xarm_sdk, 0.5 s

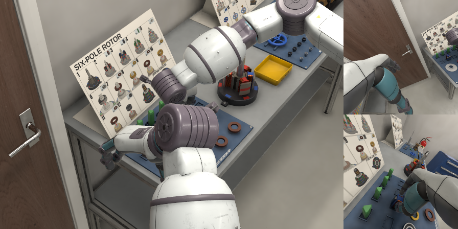R 785 -158 75, 12 -1 -99, -16 -99 0, 16, tips 21 33 153, 23 84 154, 9 55 92. L 586 357 437, 0 0 -100, -100 0 0, 119, tips 21 14 152, 30 -130 154, 6 -130 154. Camera 219 851 1242, 36 -60 -72, -86 -51 0
right.set_servo_cartesian([784.7, -158.0, 75.0, -179.8, -6.7, -9.3])
right.set_gripper_position(116)
right.move_thumb(21.1, 32.9, 153.0)
right.move_index(22.6, 84.3, 154.4)
right.move_middle(8.5, 54.6, 92.4)
left.set_servo_cartesian([586.0, 356.7, 437.0, 180.0, 0.0, -90.0])
left.set_gripper_position(850)
left.move_thumb(21.4, 13.5, 151.9)
left.move_index(29.9, -129.6, 153.6)
left.move_middle(5.8, -130.1, 154.5)

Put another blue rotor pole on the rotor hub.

right.set_servo_cartesian([783.6, -158.1, 66.0, -179.7, -6.9, -9.3])
right.set_gripper_position(0)
right.move_thumb(23.1, 53.2, 147.5)
right.move_index(25.7, 65.3, 149.7)
right.move_middle(8.5, 53.7, 88.4)
left.set_servo_cartesian([585.4, 356.6, 436.9, 180.0, 0.0, -90.0])
